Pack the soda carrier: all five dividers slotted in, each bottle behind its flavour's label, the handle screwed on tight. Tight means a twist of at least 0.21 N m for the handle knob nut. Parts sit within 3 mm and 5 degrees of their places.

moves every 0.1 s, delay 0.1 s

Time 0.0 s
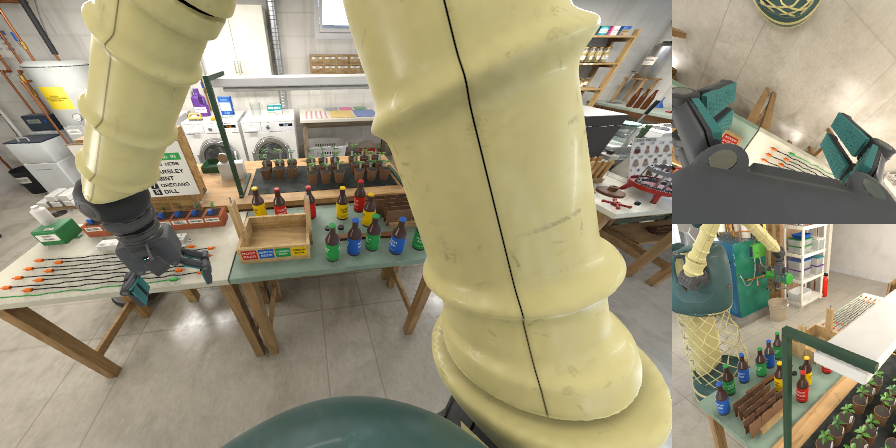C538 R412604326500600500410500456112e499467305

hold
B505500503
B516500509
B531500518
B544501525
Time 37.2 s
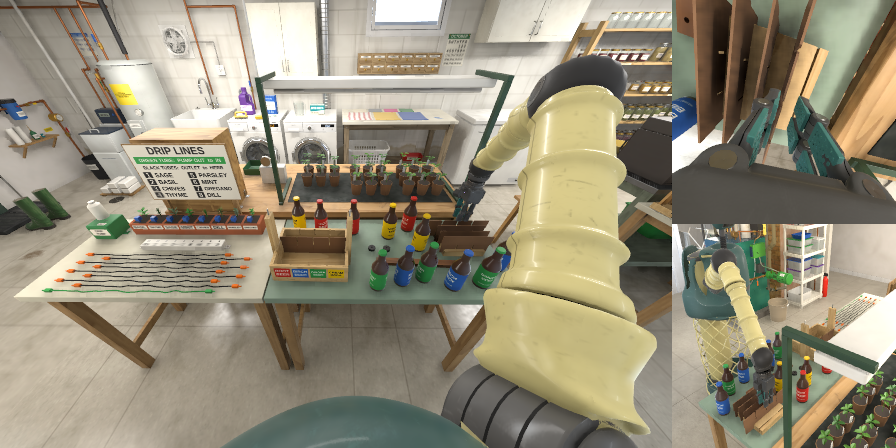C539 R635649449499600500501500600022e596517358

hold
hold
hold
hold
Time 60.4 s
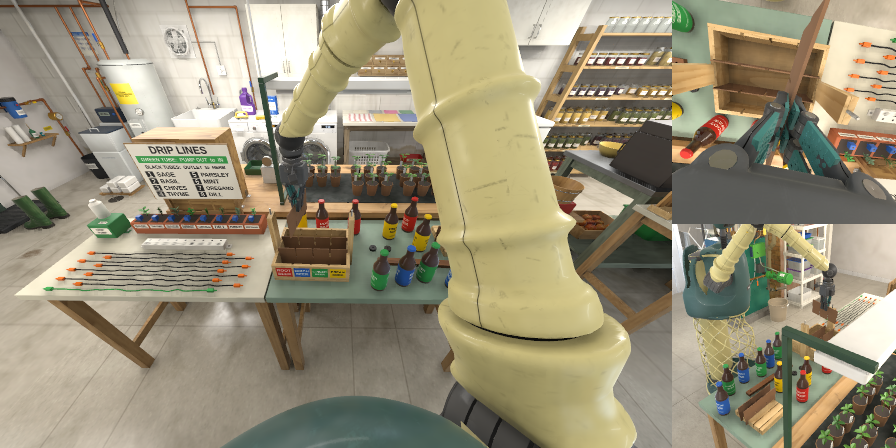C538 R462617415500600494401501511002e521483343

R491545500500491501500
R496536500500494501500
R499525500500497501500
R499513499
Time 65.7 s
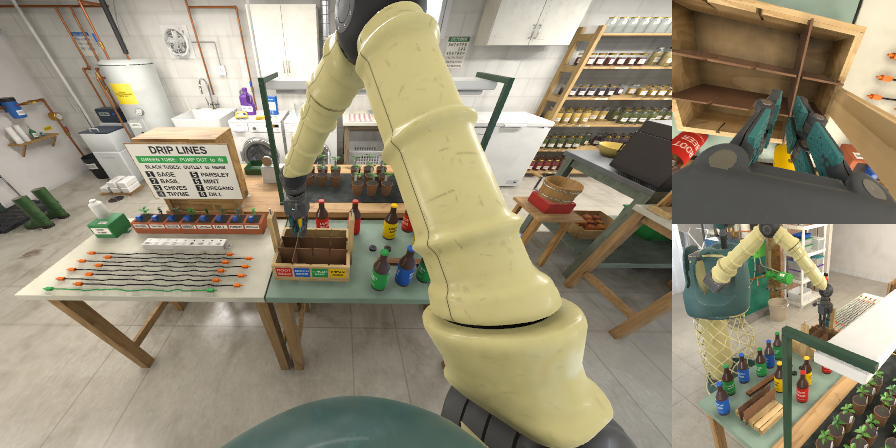C538 R470633418499600501402499521018e518490349

R546477516500512500500
R549484517500512500500
R550491517500511499500
R551495518500511499500
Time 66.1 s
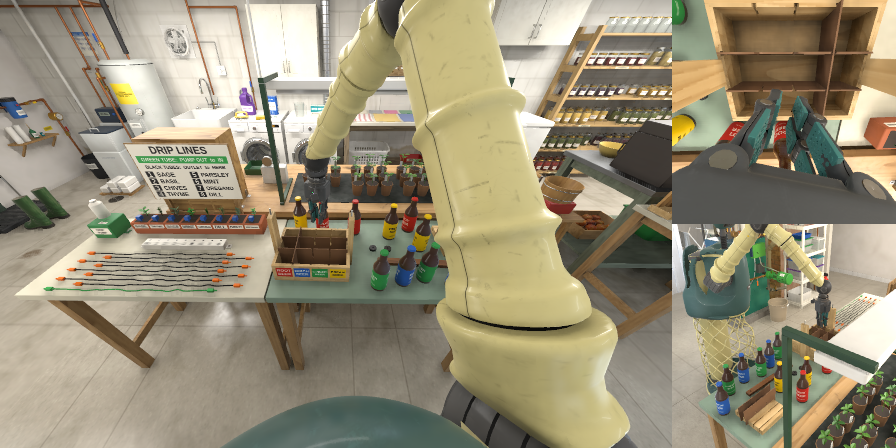C538 R487626425499600501407499536018e530485347

R551497518500512500500e527501505
R551498517500512500500e527502505
R552499515500512499504e524502504
R552499514500512499500
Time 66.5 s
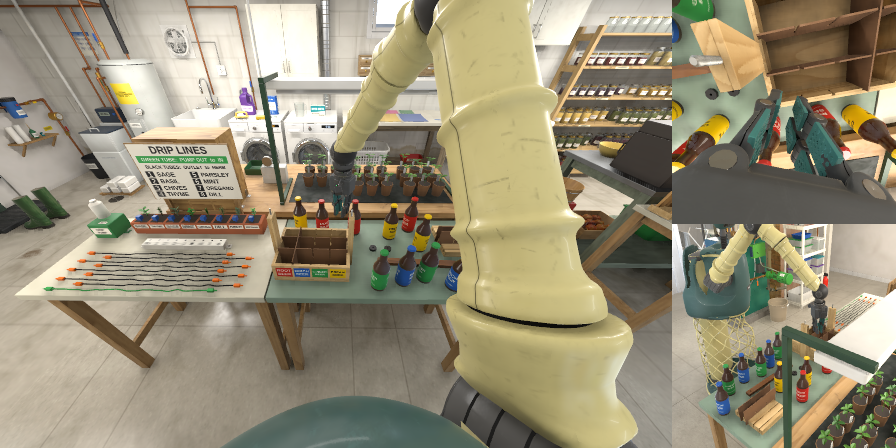C538 R513625433499600500416499554018e542486349

R552498512500511499500
R554498511500512499500
R554498509500512500500
R554498507500512500500
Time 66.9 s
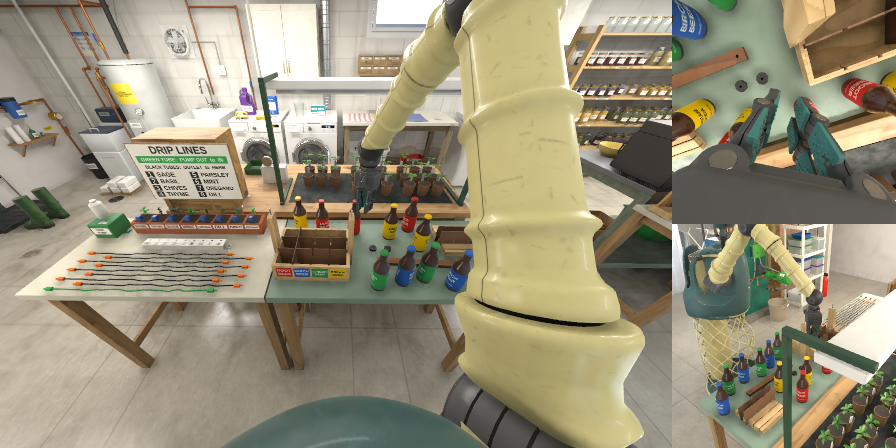C538 R533625438499600500425499567022e553486350

R554498505500512499500e525502499
R553498503500511499500
R554498500500511499500
R554498497500512499500
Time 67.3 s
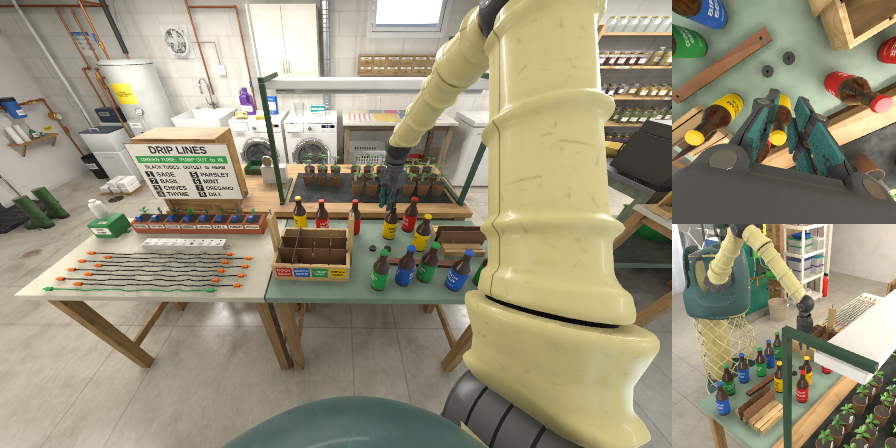C538 R560624439499600500440500580022e564487349

R553498496500512499500
R553499495500512500500
R553499495500512500500
R554500494500512499500e524503495
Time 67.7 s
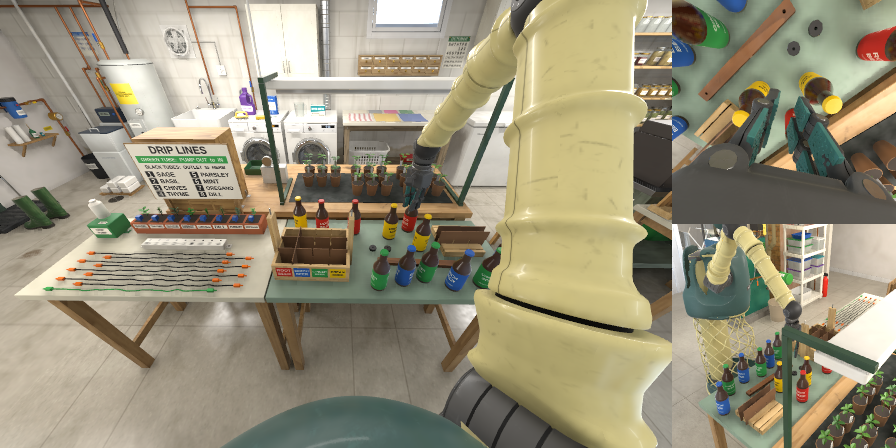C538 R580623438499600500453499588022e574487347

R553502493500511499500
R554504493500511499500
R553504495500512499500
R553507495500512499500
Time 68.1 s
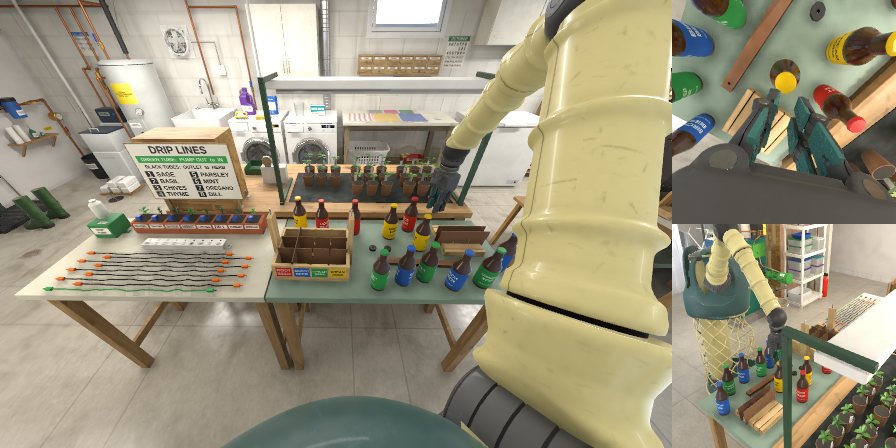C538 R607625435499600500472500596022e584490346

R552511494500512500500
R551516494500512499500e525516504
R548522494500512499500e524519506
R538531496500511499500
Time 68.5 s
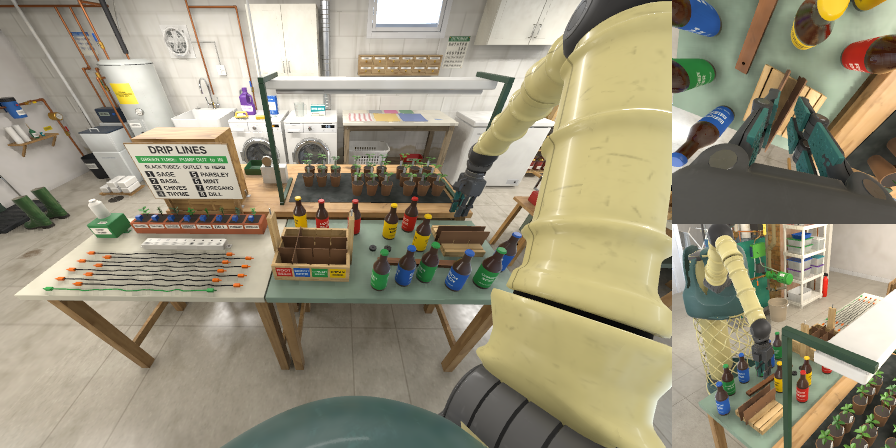C538 R626631434500600500487500599022e595497347

R528538497500510499500
R514534498500507499500
R504523499501504500500
R498511499
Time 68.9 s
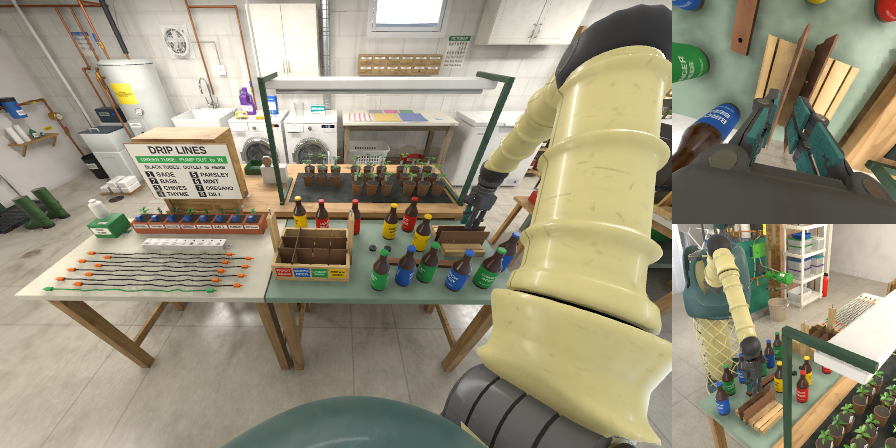C539 R636646432499600500500500600022e598506352

R497504498
R497500499
hold
hold
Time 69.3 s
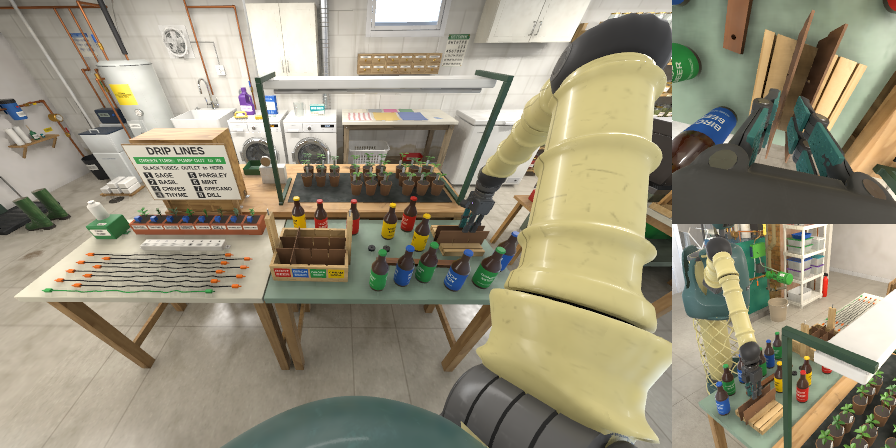C539 R635648431499600500501500600022e596506351

hold
hold
hold
R498500499
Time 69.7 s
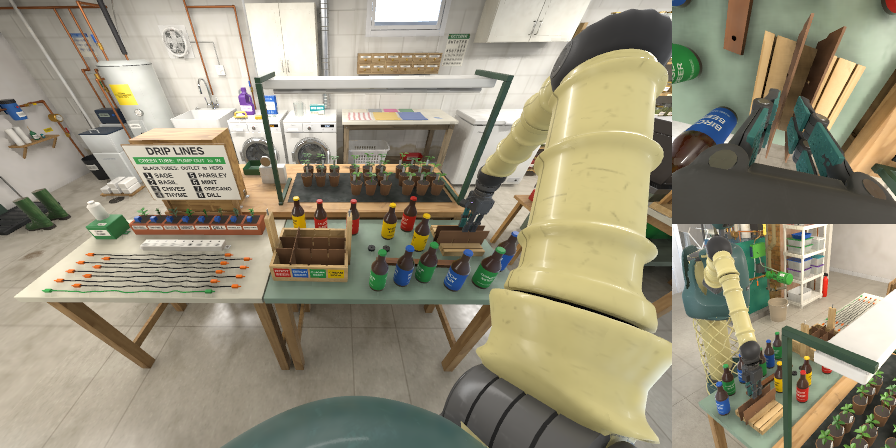C539 R634648431500600500501500600022e596505351

R498501499
hold
hold
hold
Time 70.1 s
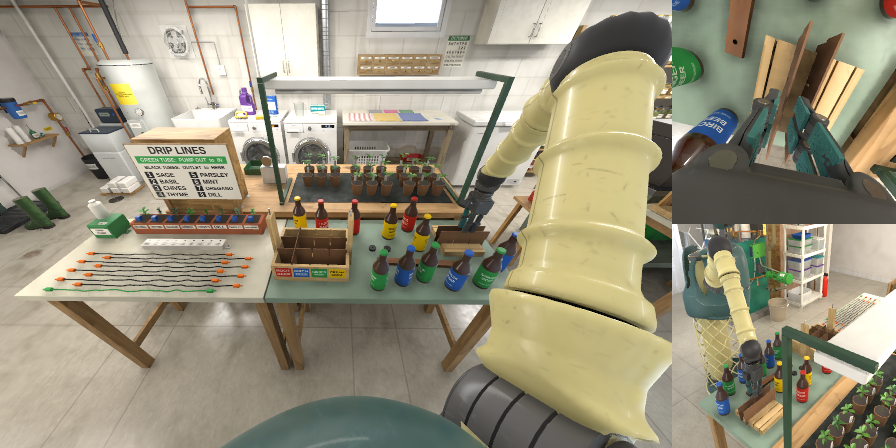C538 R636647432500600500500500600022e599506353

hold
R502507500
R501511499
R500515499
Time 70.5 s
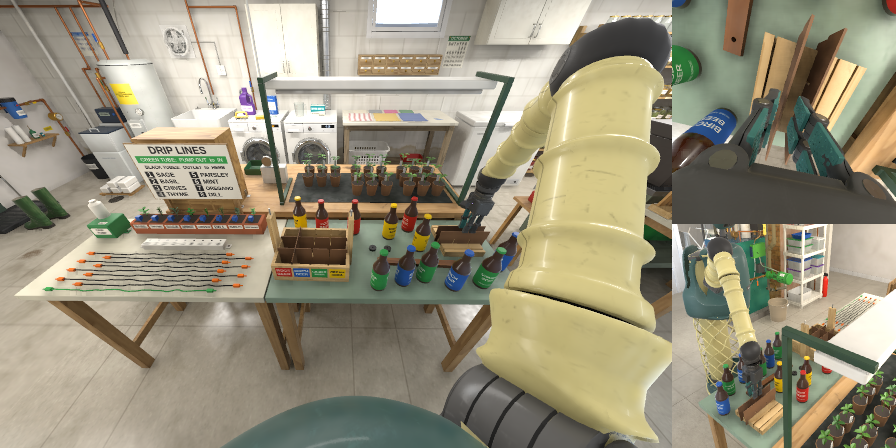C539 R636650432499600500501500600022e599508354

R499516499
R498515498
R498511499
R499505499
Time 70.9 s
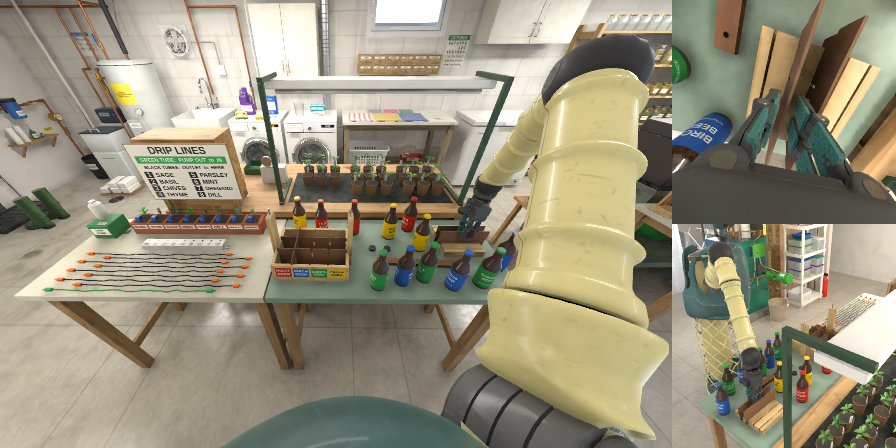C539 R636657432500600500501500600022e599512356

hold
hold
R498499499500500499478
hold
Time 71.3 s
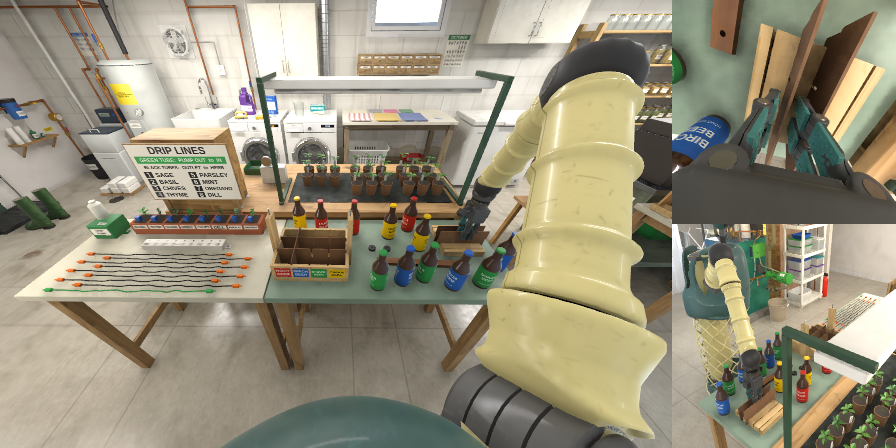C539 R635658432500600500501500600022e598512356

R499499499500500500500
R500499499
hold
hold
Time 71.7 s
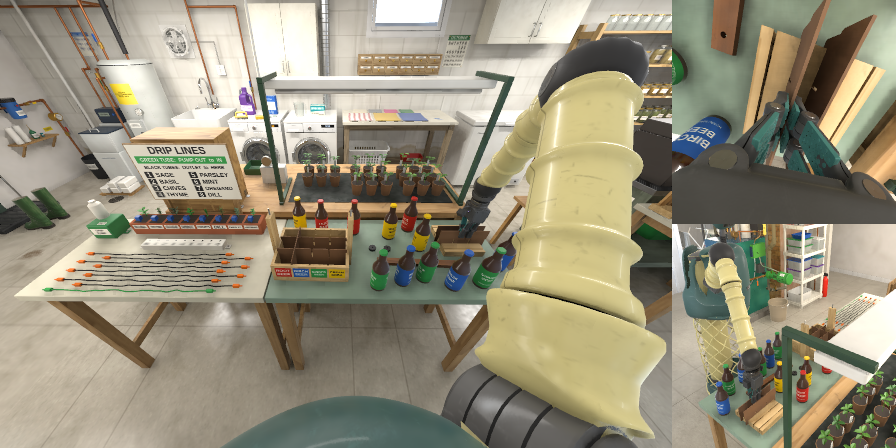C539 R636657432500600500501500600002e599512356

hold
hold
hold
hold
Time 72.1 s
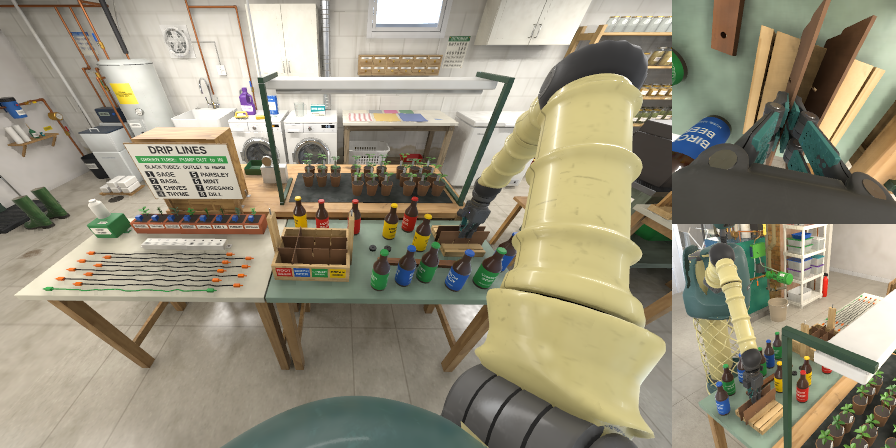C538 R637658432500600500501500600002e601513357

R500499500
R501499500
hold
hold
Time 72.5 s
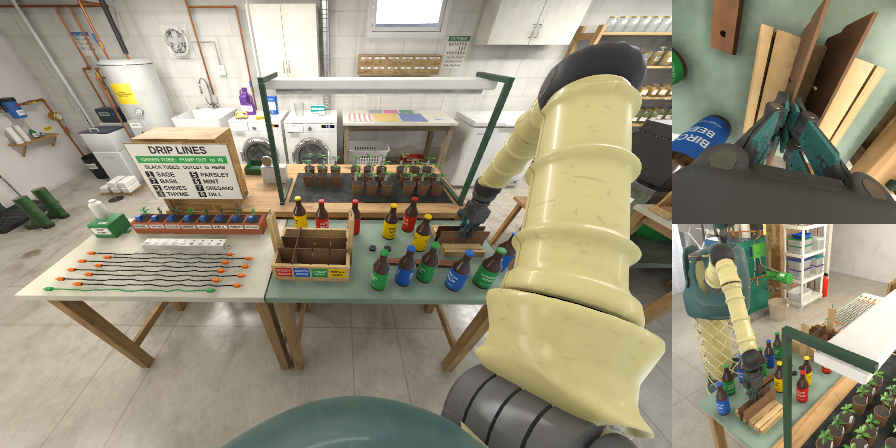C538 R637658432500600500501500600002e601513357

hold
R499486500
R498472500500499500500e498483489
R494457499500495500500e497474483
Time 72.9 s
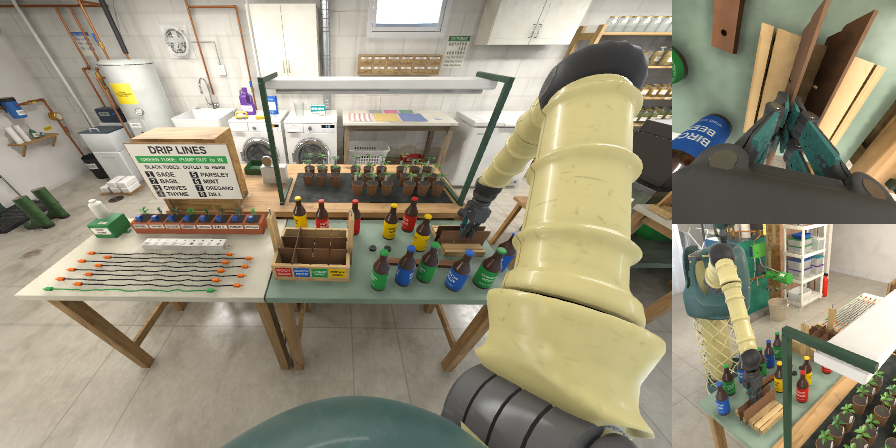C539 R637654432500600500501500600002e600510354

R488448498500490500500
R479445497500488500500
R470448496499488500500
R462451495499488500500
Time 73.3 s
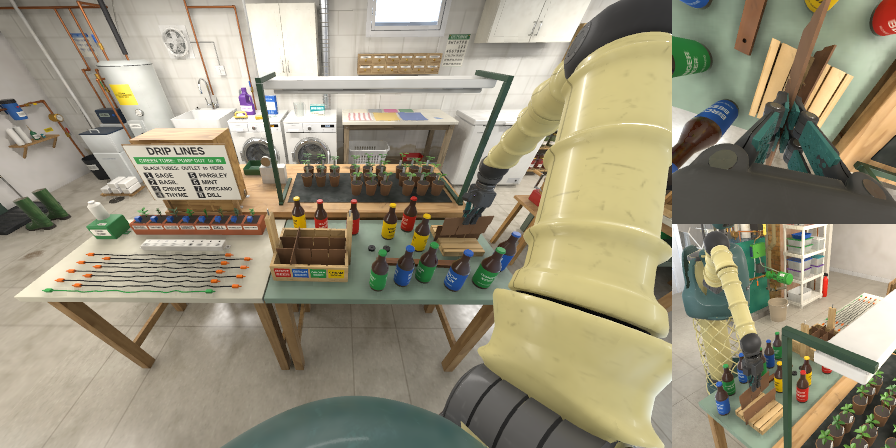C539 R629635431499600500487500599002e592495344

R457456493499488500500e486477484
R453461493499488500500e487481485
R451466494499488500500e488484488
R450470496499487500500e487486490
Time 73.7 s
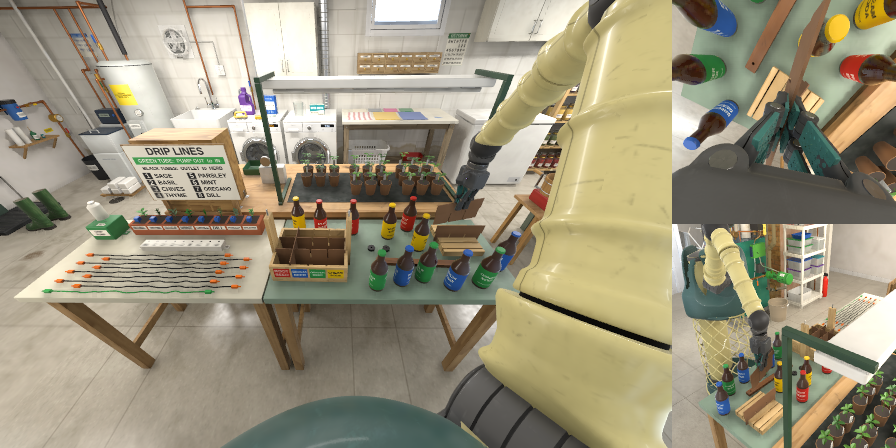C539 R609614428500600499467501594002e583482335

R450475497499488501500e487488492
R452478497499488501500e486489491
R455480497498488501500e485487489
R452480496498488502500
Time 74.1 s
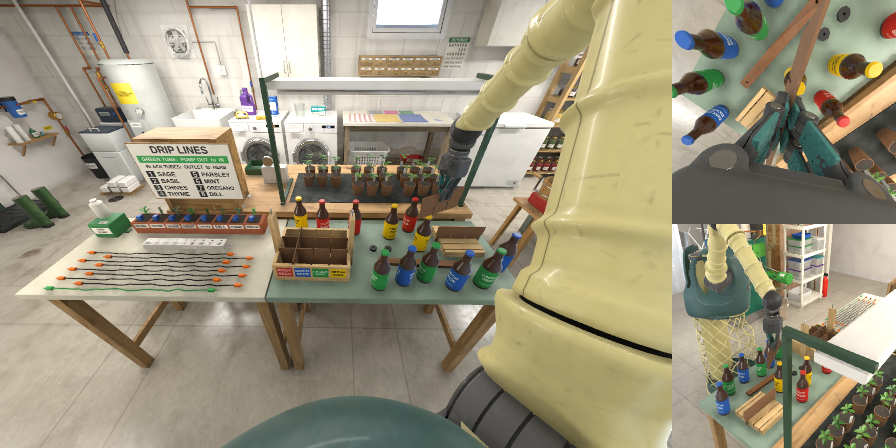C538 R593605428501600498452502588002e578476332

R446479494499488501500
R443479493500488501500
R444480494500488501500
R445482495499488501500e485493493
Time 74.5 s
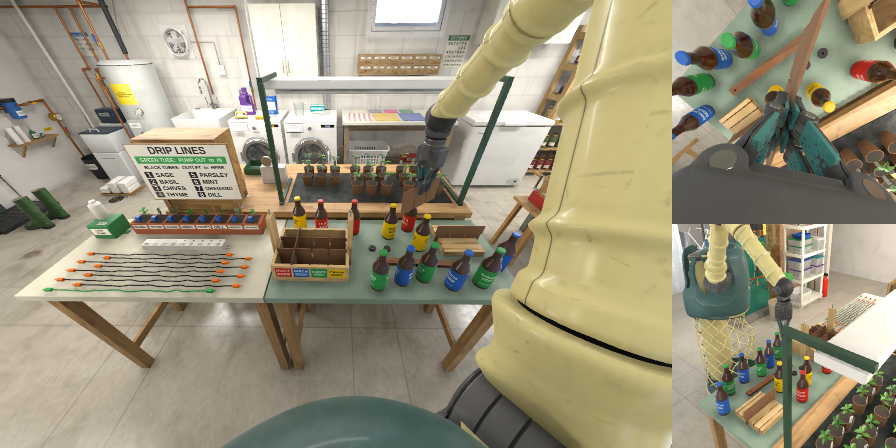C538 R567595425500600497435502576002e569470327

R447485496499488501500e484494494
R448489495499489501500e483495495
R445490494499488501500
R443493493499488501500
